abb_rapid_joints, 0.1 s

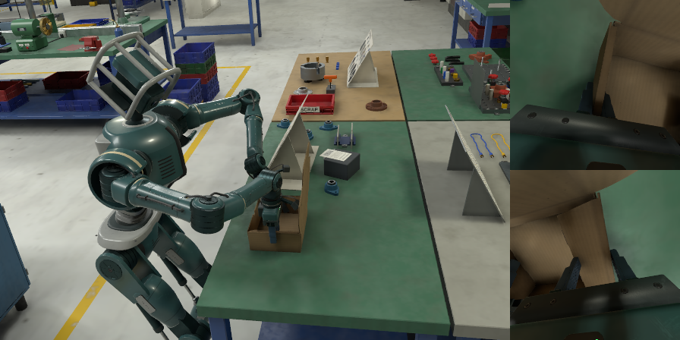R joints 84 20 -97 92 -95 78 -109, 454 -29 56, 0 7 -100, 2 -100 -7, 56. L joints 93 44 -122 120 -138 61 -84, 456 179 23, 49 1 -87, 2 -100 1, 9. Torso joints 368. Base. Camera 748 -1329 986, -23 86 -46, 97 21 -8
T_ROB_R: MoveAbsJ [84.0,20.4,-96.8,91.8,-94.6,77.8,-109.2], vmax, fine, tool0;
T_ROB_R: g_MoveTo 55.6;
T_ROB_L: MoveAbsJ [93.1,44.4,-122.5,120.1,-137.5,61.5,-84.1], vmax, fine, tool0;
T_ROB_L: g_MoveTo 9.0;
Set_torso [368.2];
Set_base [0.0,0.0,0.0];

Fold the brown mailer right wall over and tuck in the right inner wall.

T_ROB_R: MoveAbsJ [84.3,17.8,-98.6,89.9,-95.6,79.9,-108.1], vmax, fine, tool0;
T_ROB_R: g_MoveTo 55.0;
T_ROB_L: MoveAbsJ [92.4,44.6,-122.7,120.1,-139.2,60.9,-83.4], vmax, fine, tool0;
T_ROB_L: g_MoveTo 0.0;
Set_base [-0.1,0.1,0.0];
